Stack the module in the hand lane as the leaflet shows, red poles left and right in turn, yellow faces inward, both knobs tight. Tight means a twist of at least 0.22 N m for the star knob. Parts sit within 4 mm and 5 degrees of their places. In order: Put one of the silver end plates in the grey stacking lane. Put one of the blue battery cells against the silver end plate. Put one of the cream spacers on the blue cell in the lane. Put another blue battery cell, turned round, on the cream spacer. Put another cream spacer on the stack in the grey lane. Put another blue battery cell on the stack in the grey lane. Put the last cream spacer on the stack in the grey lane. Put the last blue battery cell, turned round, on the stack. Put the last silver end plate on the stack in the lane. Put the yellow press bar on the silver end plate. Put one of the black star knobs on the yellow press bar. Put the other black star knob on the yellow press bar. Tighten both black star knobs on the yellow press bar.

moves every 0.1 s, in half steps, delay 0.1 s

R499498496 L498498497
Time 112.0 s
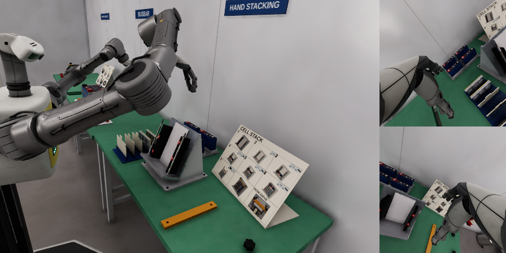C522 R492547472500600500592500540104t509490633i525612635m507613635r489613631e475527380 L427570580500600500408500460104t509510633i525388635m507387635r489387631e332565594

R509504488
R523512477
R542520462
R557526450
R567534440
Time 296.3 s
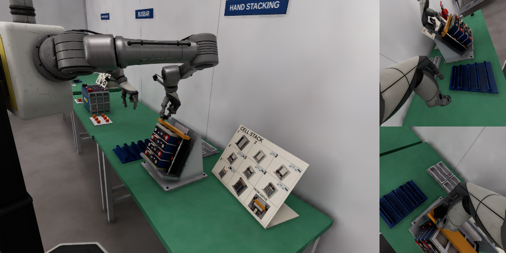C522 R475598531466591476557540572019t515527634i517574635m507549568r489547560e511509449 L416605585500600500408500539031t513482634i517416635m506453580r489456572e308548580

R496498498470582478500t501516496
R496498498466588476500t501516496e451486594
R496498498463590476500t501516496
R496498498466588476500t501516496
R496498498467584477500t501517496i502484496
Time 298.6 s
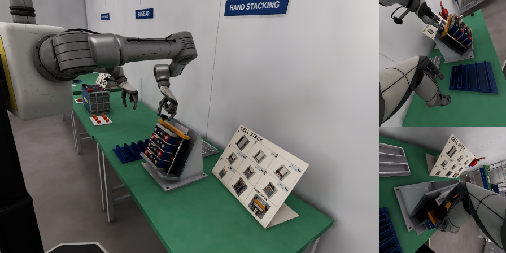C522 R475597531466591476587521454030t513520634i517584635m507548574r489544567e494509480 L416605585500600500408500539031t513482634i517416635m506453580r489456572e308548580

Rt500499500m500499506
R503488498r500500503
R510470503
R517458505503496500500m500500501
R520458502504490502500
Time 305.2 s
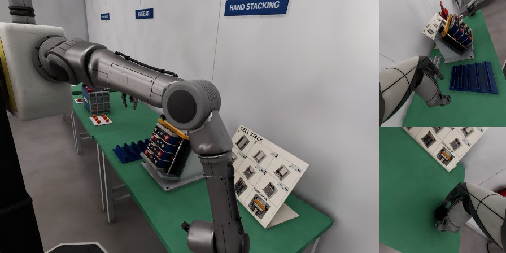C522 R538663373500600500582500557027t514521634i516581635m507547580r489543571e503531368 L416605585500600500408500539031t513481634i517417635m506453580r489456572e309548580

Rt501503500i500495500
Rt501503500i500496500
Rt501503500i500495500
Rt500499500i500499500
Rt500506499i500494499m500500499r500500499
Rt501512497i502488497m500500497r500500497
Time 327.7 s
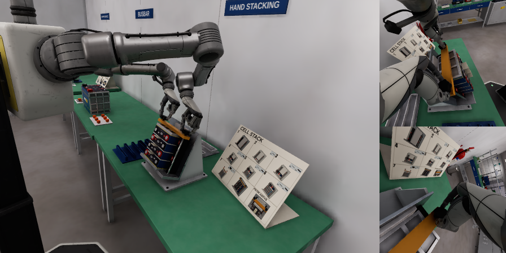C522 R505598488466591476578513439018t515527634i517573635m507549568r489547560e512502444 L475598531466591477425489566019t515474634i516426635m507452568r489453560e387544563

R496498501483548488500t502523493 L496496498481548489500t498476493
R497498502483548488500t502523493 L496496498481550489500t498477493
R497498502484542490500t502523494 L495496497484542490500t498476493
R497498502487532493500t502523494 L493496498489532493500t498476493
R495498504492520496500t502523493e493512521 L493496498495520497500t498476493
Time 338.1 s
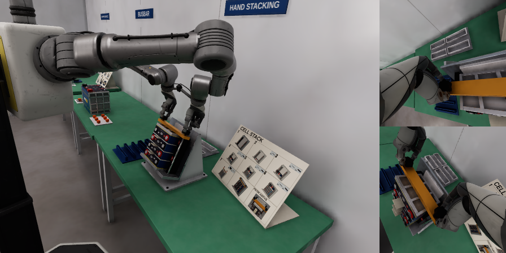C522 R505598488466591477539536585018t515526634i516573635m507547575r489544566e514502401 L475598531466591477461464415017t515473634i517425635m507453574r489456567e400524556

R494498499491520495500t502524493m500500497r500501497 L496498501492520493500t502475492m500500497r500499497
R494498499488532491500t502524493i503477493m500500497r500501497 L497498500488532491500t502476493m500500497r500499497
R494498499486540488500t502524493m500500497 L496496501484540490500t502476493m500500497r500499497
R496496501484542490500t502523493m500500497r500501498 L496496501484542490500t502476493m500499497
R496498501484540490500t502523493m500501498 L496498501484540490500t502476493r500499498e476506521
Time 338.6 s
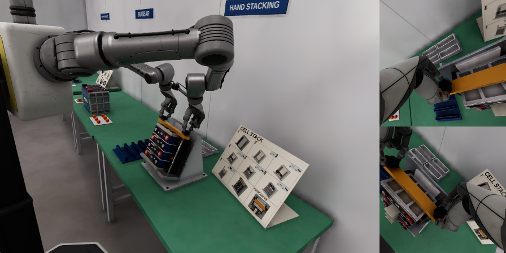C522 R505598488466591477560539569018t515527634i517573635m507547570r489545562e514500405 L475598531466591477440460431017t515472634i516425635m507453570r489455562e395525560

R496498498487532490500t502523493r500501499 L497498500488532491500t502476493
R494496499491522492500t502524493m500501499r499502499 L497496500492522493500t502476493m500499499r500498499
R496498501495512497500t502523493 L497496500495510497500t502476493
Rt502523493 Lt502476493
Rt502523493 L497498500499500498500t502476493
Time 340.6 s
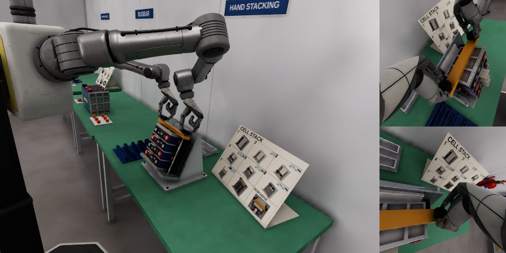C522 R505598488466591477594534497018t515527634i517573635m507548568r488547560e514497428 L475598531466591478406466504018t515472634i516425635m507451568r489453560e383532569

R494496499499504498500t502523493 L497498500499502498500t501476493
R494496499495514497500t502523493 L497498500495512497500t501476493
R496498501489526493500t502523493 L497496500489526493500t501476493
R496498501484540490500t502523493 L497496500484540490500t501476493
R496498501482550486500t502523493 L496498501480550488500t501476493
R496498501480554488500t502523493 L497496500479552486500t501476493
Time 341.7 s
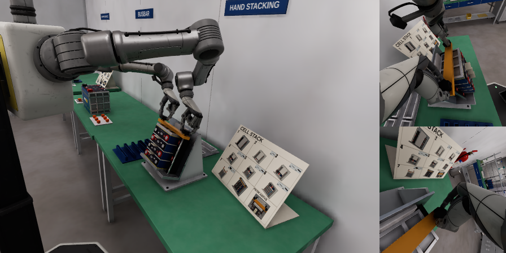C522 R505598488467591477582516444018t515527634i517573635m507548568r488547560e512500443 L475598532466591477419484556018t515472634i516425635m507451568r489453560e385539566

Rt502523493 Lt501476493
Rt502523493 L496496498t501476493
R496496501497504500500t502523493 L496496498499504498500t501477493
R496496501495514497500t502523493 L496496498495514497500t501476493
R496498501489528493500t502523493 L496496498489526493500t501476493
R496498501485542491500t502523493 L496496498485540491500t501477493
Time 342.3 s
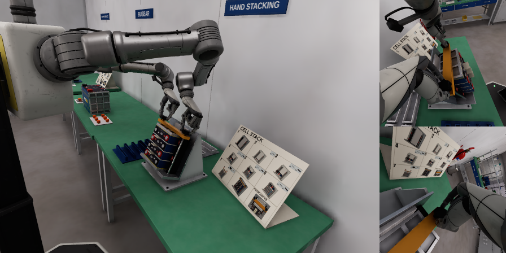C522 R505598488467591476577512438018t515527634i517573635m507548568r488547560e512501445 L475598532466591477423488563018t515472634i516425635m507451568r489453560e387540564

R496498501481550489500t502523493 L496496498483550488500t501477493
R496498501480554488500t502523493 L496496498480554488500t501477493
R496498501482552486500t502523493 L496496498480550488500t501477493
R494498499484542490500t502523493 L495496497484540490500t500477493
R493496498489530493500t503523493 L495496497491528492500t500477493
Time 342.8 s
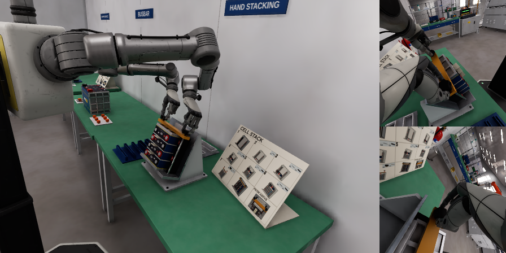C522 R505598488466591477550496413018t515527634i518574635m507548568r488547560e510506451 L475598532466591476451504587018t515472634i516425635m507451568r489453560e396542555

R490494497495516497500t503523494 L493496498496516495500t500476493
Rt503523494 Lt500476493
Rt503523494 Lt500477493
Rt503523493 Lt500477493
R494496499500500500500t503523493 L490496497t500477493
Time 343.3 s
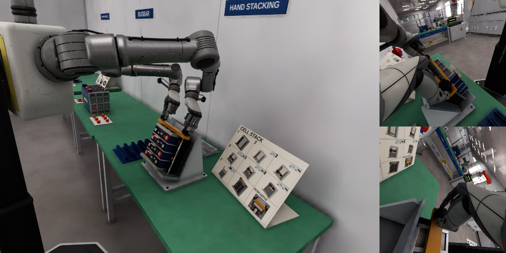C522 R505598488467591477538491408018t515527634i519573635m507548568r488547560e510507452 L475598532467591477463510592018t515472634i517425635m507451568r489453560e401541550

Lt500477493
Lt500477493
Lt500477493
R496496498500500500500 L492496496500500500500t500477493
Lt500477493
Lt500477493
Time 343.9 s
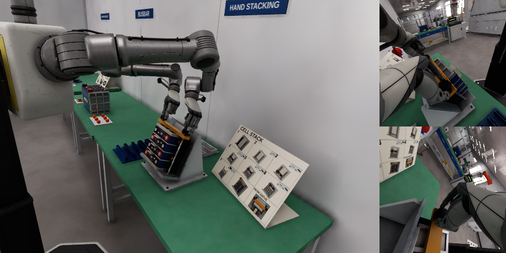C522 R506598488467592477540491409017t515527634i518572635m507548568r488547560e510507452 L475598532467591477462510592018t515472634i517425635m507451568r489453560e401541550

Lt500477493
R496496498500500500500 L492496496500500500500t500477493
Lt500477493
Lt500477493
Lt500477493
Lt500477493
R493496498499504498500t502513497i500488497 L493496498499502498500t500487497i502514497
R489494499496510498500t500501500i500499500e495506514 L493496498499506498500t500499500i500501500
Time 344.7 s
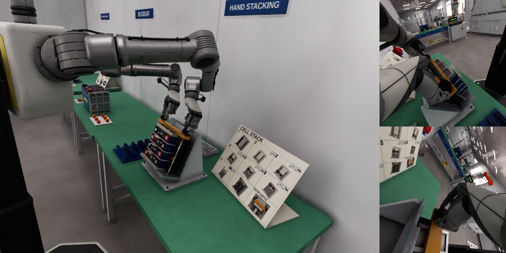C522 R506598488467592477541492409018t515527634i518572635m507548568r488547560e510507452 L475598532467591477461509592018t515472634i516425635m507451568r489453560e401541550

R487494500494512499500t500499500i500501500e492500522 L495494497499508498500t500501500i500499500
R489494499494512499500e492500522 L495494497499508498500
R492494499496508498500t500499500i500499500e492498519 L492494499498508497500t500500499i500499500
R494496499496508498500t500499500i500499500 L492496499498508497500i500499500
R498496501501494502500t499496500i500502500 L494496499503494500500t499503500i500495500
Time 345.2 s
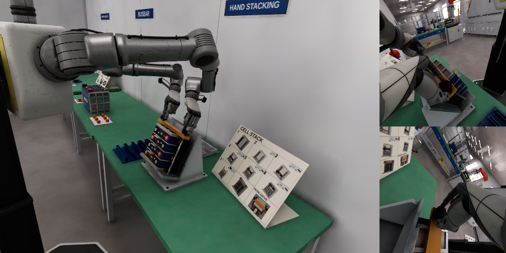C522 R505598488466591476533488406021t514525634i518576636m507548568r488547560e509506454 L475598532466591477467511594021t514475634i516423635m507451568r489453560e404540547

R498496501512468509500t499493500i499507499m500499505r500498505 L497498500512468509500t499508500i500493500m500501505r500502505e465500543
R498492501521446514500t499490500i499513499m500499506r500499505 L493498501521446514500t499509500i500495500m500502508r500503507
R498486501526432517500t498489500i499513500m499500506r500499506 L490498500526432517500t499505500m500501509r500503507
R501478502530420519500m499500507r501499506 L490498497530418519500t500501500m500500506r500501506
R505470503534410521500m500500506 L495498497534406521500m500500505
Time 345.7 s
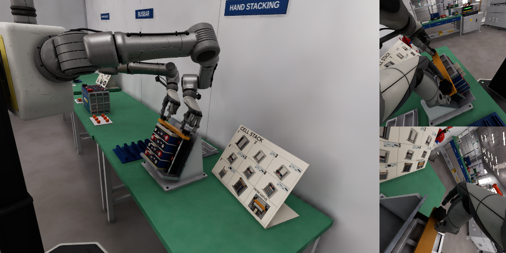C522 R505597489466591476561503421037t513515634i517588635m507547573r488546565e510501450 L475598532465591478440496580032t513483634i516417636m507453575r489456567e393539559

R509464505536406523500m500499505r501498504 L498496497534402521500t500499500r500500503e456448547
R513460507536406523500r500499502 L498496497534404521500t500499500
R513458510537406524500m500500501 L498496497534404521500
R512460509537406524500 L498498497537404522500
R512460509537406524500 L497498500537404522500
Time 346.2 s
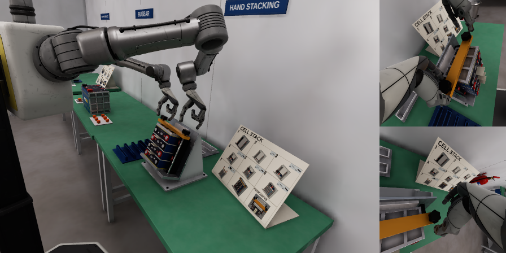C522 R508587491466591476593536505043t512510634i517591636m507547580r489544571e513490422 L474598531465591476407463496031t513482634i516417636m507453580r489457571e385525568

R511462507537406524500 L497498500537404522500
R509466505537406524500 L497498500538404523500
R509472505533418523500 L498498501534414521500e567476440
R508480504526440517500 L497498500526436517500
R502488503517464512500 L498498501517460509500
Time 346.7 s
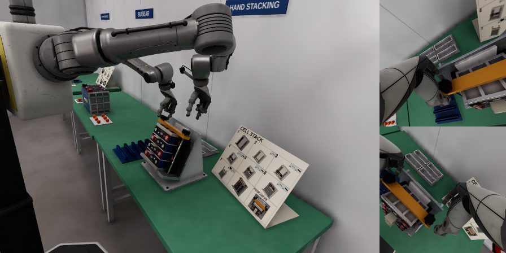C522 R511580492468591475555539574043t512510634i517591636m507547580r489544571e513494404 L474598531466591476445460427030t513482634i516417636m507453580r489457571e396519560

R497494502509484508500 L496498501509482505500
hold
hold
hold
hold
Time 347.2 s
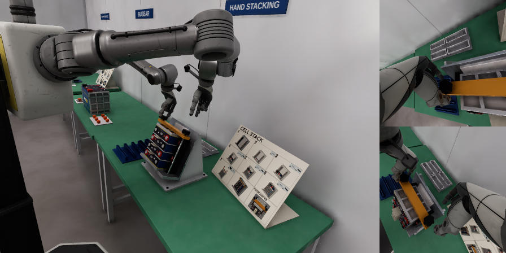C522 R512578493466591477539536585043t512510634i517591636m507547580r489544571e513497401 L474598532466591477460463416030t513482634i516417636m507453580r489457571e401518555

hold
R496498498
R496498498 L497498500
hold
hold
L496498498502498499500t500499500i500502500
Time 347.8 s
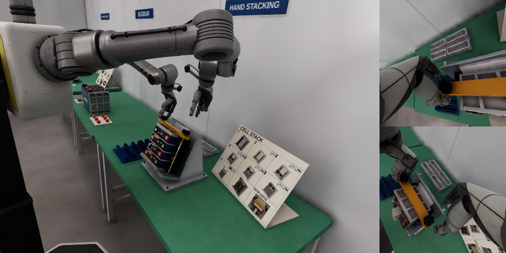C522 R512578493466591477540536584043t512510634i517591636m507547580r489544571e513497400 L475598531466591477460464416030t513482634i516417636m507453580r489457571e401518555

Lt501496500i500505500
Li500505500
Lt501496500i500505500
Lt501497500i500505500
Lt501497500i500505500
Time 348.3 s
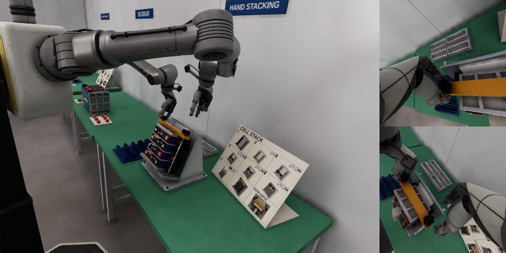C522 R512578493466591477540536584043t512510634i517591636m507547580r489544571e513497400 L475598531466591477461464415024t514477634i516422636m507453580r489457571e401518555

Lt501497500i500501500
Lt501496500
Lt499500500i500503499
Lt500492498i501513497m500500499r500500499
Lt501485496i502520495m500500496r500500497
L496498498499500498500t501484496i503520495
Lt501484496m500500496r500500497
L496496498499502498500t501484496m500500497r500500497
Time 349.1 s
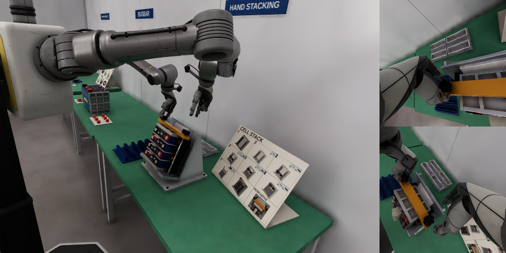C522 R512579493466591477540536584043t512510634i517591636m507547580r489544571e513497400 L475598531466591477461464415018t515474634i516425635m507453577r489456569e401518555

L496496498498512497500t501482495i503521494m500500497r500500497
L498498497492522493500t501479495i503524493m500500497r500500497
L496498498488532491500t501478494i503525492m500500497r500499497
L497496500484538490500t501479494m500500497r500499497
L496498501484542490500t501479494i504526492m500500497r500499497
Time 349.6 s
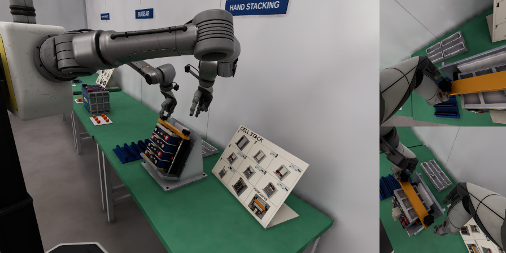C522 R512578493466591477540536584043t512510634i517591636m507547580r489544571e513497400 L475598531467592477449462423017t515473634i516425635m507453572r489456564e397518559

L496498501484540490500t501479494m500499497r500499498
L497496500488532491500t501479494r500499498
L497498500491522495500t501479494m500499499r500498499
L497498500495512497500t501479494
Lt501479494
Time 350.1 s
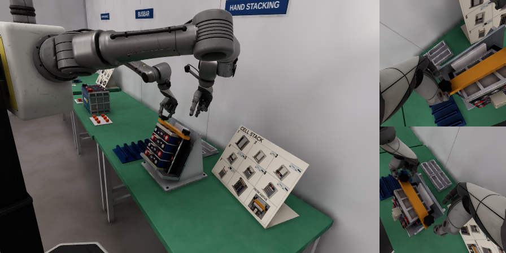C522 R512578493466591477540536584043t512510634i517591636m507547580r489544571e513497400 L475598531466591477426459447018t515473634i516426635m507452568r489454560e391521564

Lt500479494
Lt500479494
Lt500479494
Lt500479494
L494496499t500479494
Lt500479494
Lt500479494
Lt500479494
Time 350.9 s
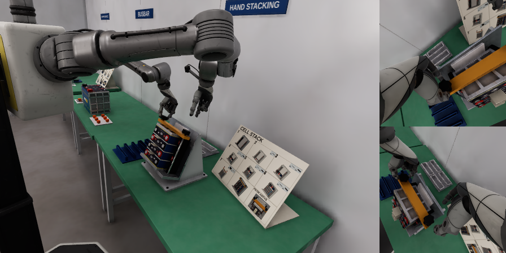C522 R512579493466591477540536584043t512510634i517591636m507547580r489544571e513497400 L475598531467591477425460447018t515473634i516426635m507452568r489453560e391521565

Lt500479494
Lt500479494
L496498501496506498500t500479494
L496498501493514495500t499479494e492500506
L494496499491524495500t499479494
L494496499488532491500t499479494
L496498501488532491500t499480494
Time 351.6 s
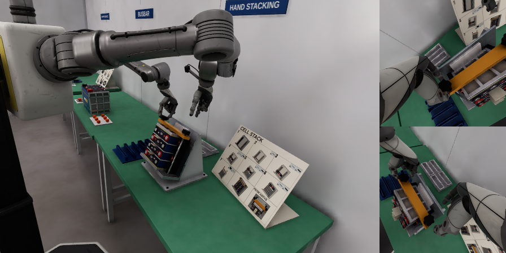C522 R512579493466591477540536584043t512510634i517591636m507547580r489544571e513497400 L475598531467591477420460455018t515472634i516425635m507452568r489453560e389521566

L496496501489526493500t499480494
L496496501493518495500t499480494
Lt499480494
L496498498t499480494
Lt499480494
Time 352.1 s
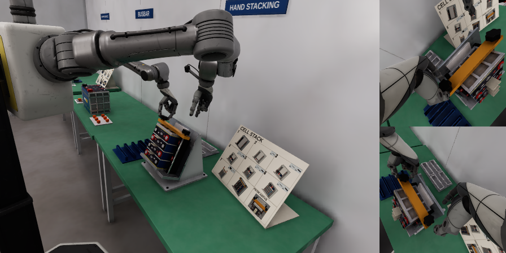C522 R512578493466591477540536584043t512510634i517591636m507547580r489544571e513497400 L474598531467592477412461473017t515472633i516425635m507452568r489453560e386523568

Lt499480494
Lt498480494
Lt498480494
Lt498480494
Lt498480494
Lt498480494
L495498497t498480494
Lt498480494
L496498498497504500500t498480494
L496498498495512497500t498480494
L495498497491524495500t498480494
L496496498485536491500t497480494
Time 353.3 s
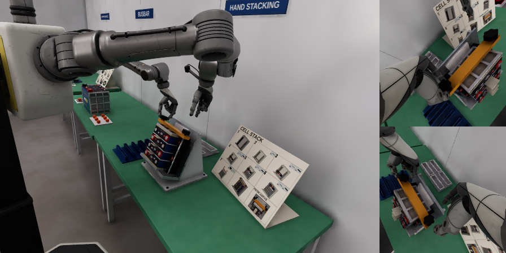C522 R512579493466591477540536584043t512510634i517591636m507547580r489544571e513497400 L474598531467591477410462478017t515472633i516425635m507452568r489453560e386523568

L496498498484542490500t497480494
L496498501483544488500t497480494
L494498499483544488500t497480494
L496496495485536491500t497480494
L495496491489524493500t497481494
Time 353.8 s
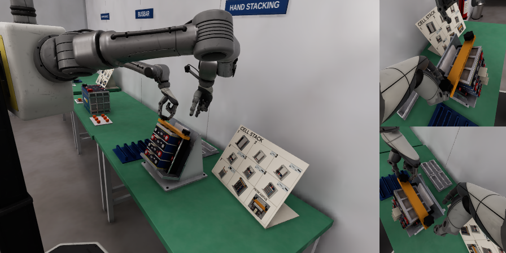C522 R512579493466591477540536584043t512510634i517591636m507547580r489544571e513497400 L475598532467591477406469514017t515472633i515425636m507452568r489453560e382528570

L495496491495514497500t497481494
Lt497480494i505526491
Lt496480494
Lt496480494
L496498498500500500500t496480494
Lt496479494
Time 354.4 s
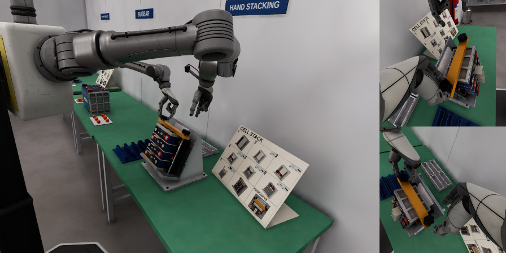C522 R512579493466591477540536584043t512510634i517591636m507547580r489544571e513497400 L475598532467591477407472523018t515473633i516426635m507452568r489453560e382530570

Lt496479494
Lt496479494i504525492
L497498500500500500500t496479494
Lt496479494
Lt496479494
L496498498t496479494
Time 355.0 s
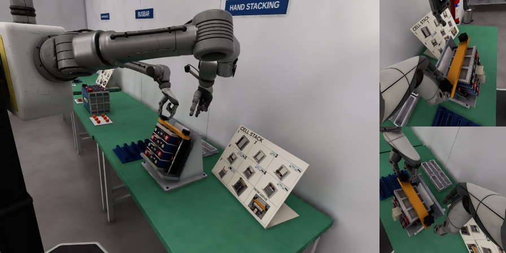C522 R512578493466591477540536584043t512510634i517591636m507547580r489544571e513497400 L475598532467591477407471521018t515473633i517426635m507452568r489453560e383530570

Lt496480494i503524492
L495496497499504498500t498490498i502512497
L493496495496506498500t500501500i501500500
L493496495496508498500i501500500
L495496497496508498500i501500500
L496496498496508498500t500501500i500500499
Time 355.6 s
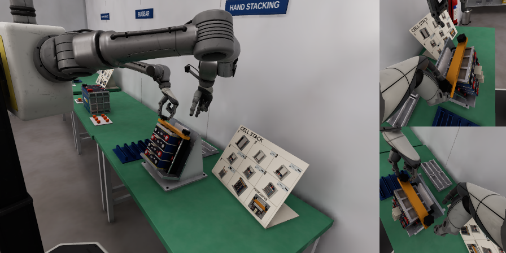C522 R512579493466591477540536584043t512510634i517591636m507547580r489544571e513497400 L475598531467591476407473525020t515474633i517424636m507452568r489453560e382531570

L496496501497508500500t500501500i500499500
L498490501499504498500t499505500i500495500m500500501r500501501
L504480505500498500500t499509500i500491500m500501506r500502505
L509462508501494502500t498511500i500489500m500502508r500501506
L515446513503494500500t498510500i500490500m500501508r500501506
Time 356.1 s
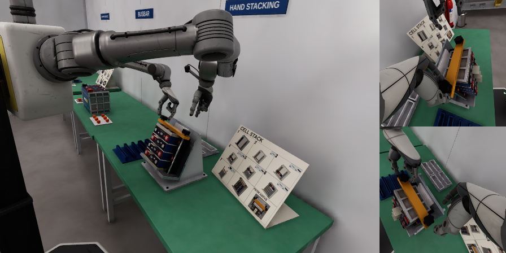C522 R512578493466591477540536584043t512510634i517591636m507547580r489544571e513497400 L475596531466591476408474529027t514479633i517418635m507452570r489454562e383530569

L520436515503494500500m500500506r500501505
L520434515i500498500r500502505
L517442512501496502500m500500502
L513456510501496502500e519468488
L505472506e515482490
